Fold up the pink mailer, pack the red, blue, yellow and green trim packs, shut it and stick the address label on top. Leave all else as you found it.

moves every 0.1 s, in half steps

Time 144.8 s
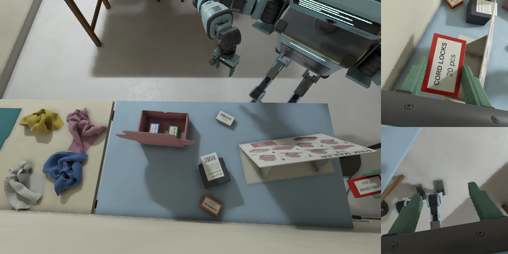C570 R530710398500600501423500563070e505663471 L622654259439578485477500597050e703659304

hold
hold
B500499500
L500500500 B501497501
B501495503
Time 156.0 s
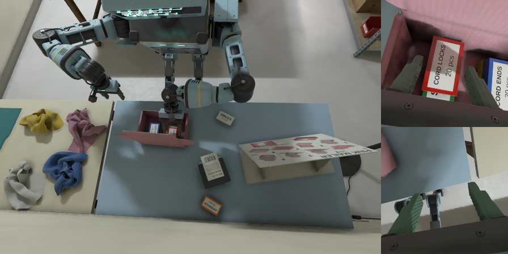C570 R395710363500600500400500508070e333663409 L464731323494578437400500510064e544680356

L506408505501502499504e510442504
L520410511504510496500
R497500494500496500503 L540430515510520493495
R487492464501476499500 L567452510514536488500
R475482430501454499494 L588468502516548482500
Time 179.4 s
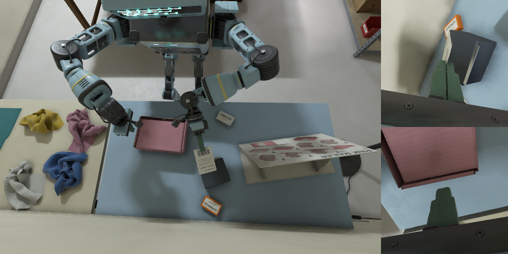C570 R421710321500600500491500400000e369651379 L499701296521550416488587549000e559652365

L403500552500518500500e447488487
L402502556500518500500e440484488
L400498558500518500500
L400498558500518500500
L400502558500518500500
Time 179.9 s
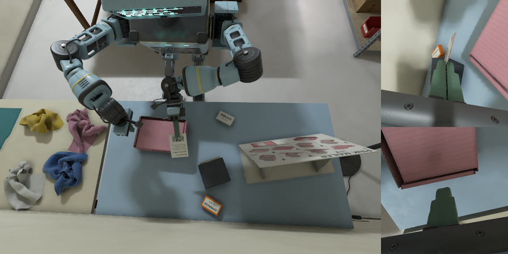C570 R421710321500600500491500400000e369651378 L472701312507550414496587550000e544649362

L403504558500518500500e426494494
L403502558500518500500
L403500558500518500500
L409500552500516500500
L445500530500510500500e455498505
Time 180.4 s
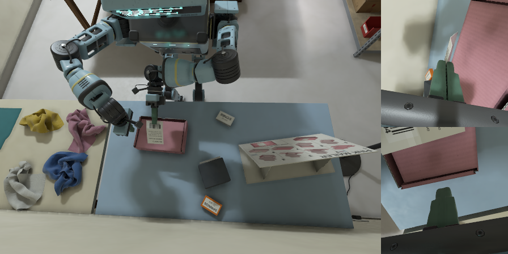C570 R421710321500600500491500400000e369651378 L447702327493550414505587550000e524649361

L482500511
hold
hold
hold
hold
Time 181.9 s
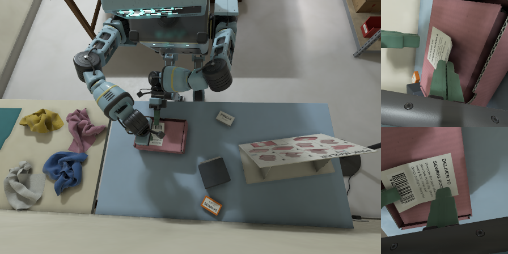C570 R443718313500600500491500400000e389657369 L446721332492550414505587550000e517659359

R524534498e521514492 L500508503
R507536501e506508497
R500534500e501512496
R500530500
R500522500
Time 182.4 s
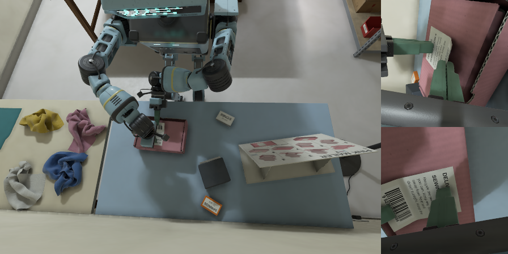C570 R445725313500600499491499400000e392660368 L446722332492550414505587550000e517660359

R500522500
R500522500
L501502501501500499514
L501500501501500499511
L500498503500500500511
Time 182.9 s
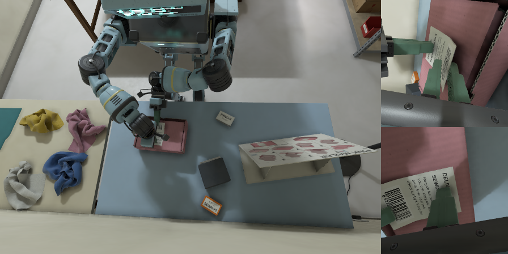C570 R445725313500600499491499400000e392661368 L446722332492550414505587550011e517660359

L500492511
R500520500 L502488524
R500508500 L504482534
R501494501 L510478542503500500512
R502484513 L536470541508500500500
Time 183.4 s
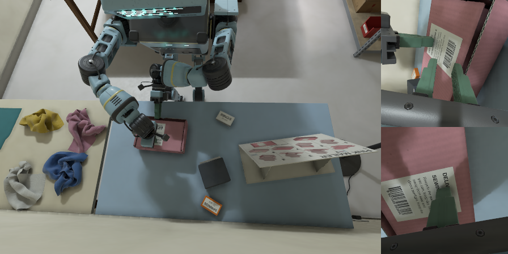C570 R445725313500600500491500400000e392661368 L448717340491551415505586551024e517658359

R504476525 L564462534515500498509e565464503
R504488539 L580464522520500496500e589460506
R506508546 L587470509521498498507e606470509
R504522531 L592478492523498499500e618482517
R500528511 L594486481524500498507
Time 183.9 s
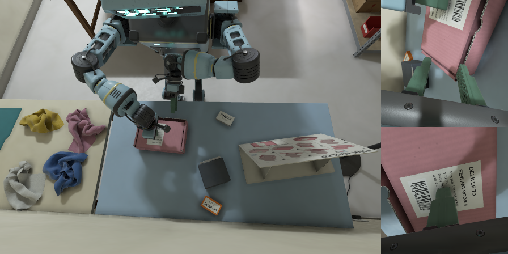C570 R446725322500600499491499400000e386658370 L471709343493566426506575566046e542650361

R500526503 L595488476525500496500
R500522500 L594488475525500496506
L594488472524500498500
L595486471524500498507e604508555
L595484471524500498500e589508557
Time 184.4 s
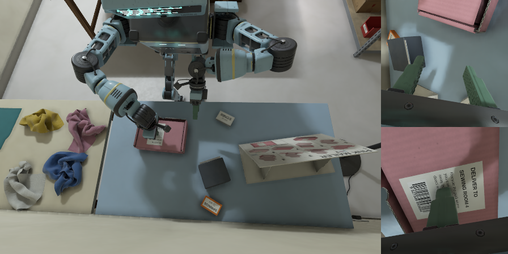C570 R446726322500600499491499400000e386658370 L497705337494582443508557582060e574651373

R500520500 L587486474524500498500e573514551
R500510500 L553492484e539508531
R500496503 L518498492
R500484511e499482504 L500500497
R501476525 L500500500500498500500
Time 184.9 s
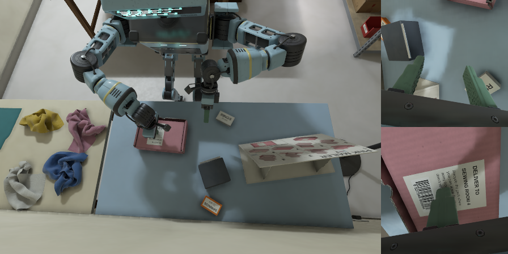C570 R446723323500600500491500400000e386657370 L507703334495586450509550586060e585653381

R503486541
R505506545
R503522530
R500528511
R501524501
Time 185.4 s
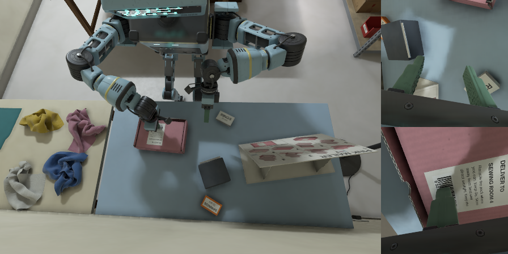C570 R446726331500600499491499400000e382656372 L507703334495587450508550586060e584653381

R503520500
hold
R503522500
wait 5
L500502494
hold
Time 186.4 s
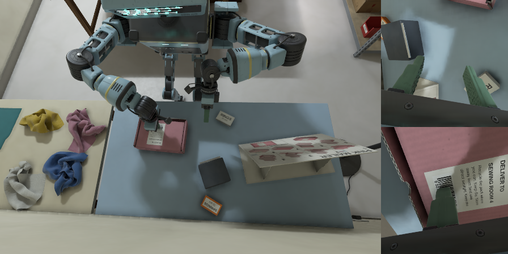C570 R446726331500600499491499400000e382656371 L507703334495586450508550586060e584653381

hold
hold
R503506500
R503488500503500500514e503490503
R496450502500500500506e496472510
R480418506500500500514e481458521
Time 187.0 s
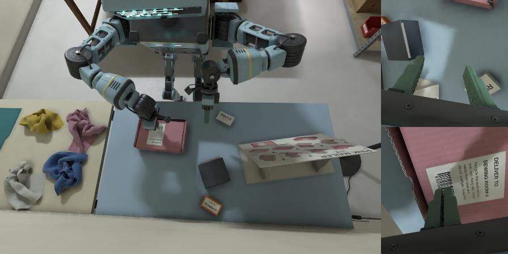C570 R446719331500600499491499400003e382653372 L507704333495587450508550586060e584653381

R448428515e454464529
R416456520500500500520e426478538
R402472521e415488544
R399474521500500500515e418494547
R399472521e423496551
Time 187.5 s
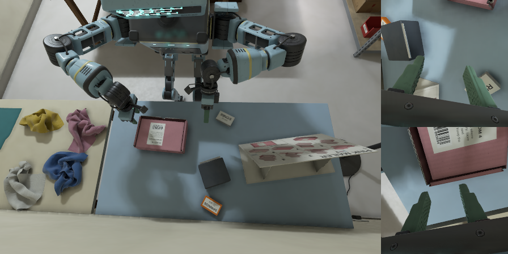C570 R422707337500600499491499400045e363647383 L507704334495587450508550586060e584653381

R400472522501500501516e427498555
R398472522e429514554
R405476521e433528549
R441486514
R480496504
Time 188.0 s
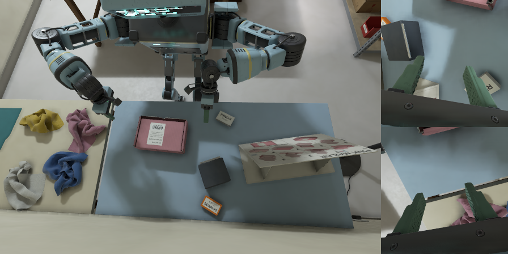C570 R400701342500600499491499400060e346651396 L506703334495586450508550586060e584653381

R500500500
hold
hold
hold
hold
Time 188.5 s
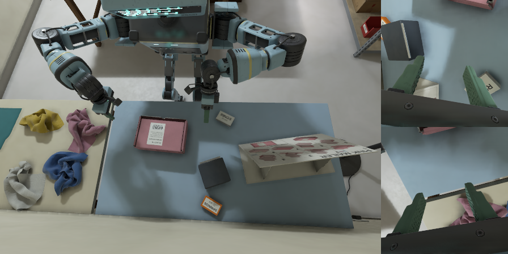C570 R400701342499600500491500400060e346651396 L507704334495587450508550586060e584653381

hold
hold
hold
hold
hold
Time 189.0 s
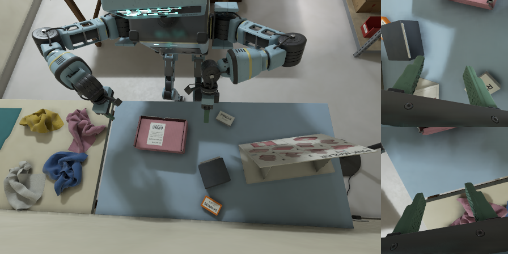C570 R400701342499600500491500400060e346651396 L507704334495587450508550586060e584653381

done
